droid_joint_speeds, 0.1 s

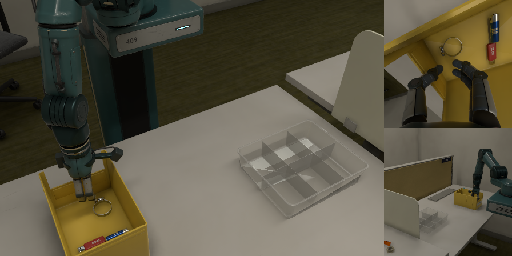R joints 33 8 57 105 0 17 -21, 419 -283 63, 0 0 -100, 94 -35 0, 15, tips 0 -15 122, 10 14 123, -10 14 123. Torso joints 685. Camera 1018 -356 707, -67 38 -64, 50 87 -1

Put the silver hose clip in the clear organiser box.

[-0.16, 0.26, -0.01, 0.03, 0.01, -0.01, 1.21, 0.85, 0.000, 0.000, 0.000, 0.000, 0.000, 0.000, 0.000, 0.000, 0.000, 0.000]
